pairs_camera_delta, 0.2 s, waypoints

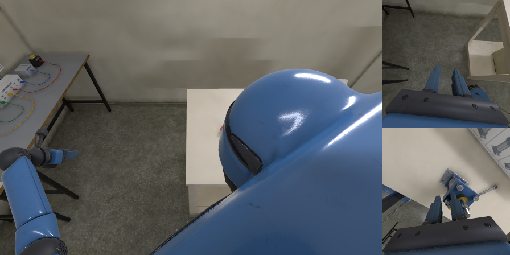R 499 37 867, -1 62 78, 71 -55 44, 23. L -521 112 762, 9 6 99, 99 12 -10, 30. Base. Head -48 52. Camera 877, 0 -62 -79

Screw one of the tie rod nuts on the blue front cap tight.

R: position x=+0 y=-2 z=+2 rotation rx=+0.5 ry=-0.2 rz=-0.6 grip=-4 | L: position x=+0 y=+0 z=+0 | base forward=+0 left=+0 turn_left=+0.0 | head pan=+0.1 tilt=+0.0
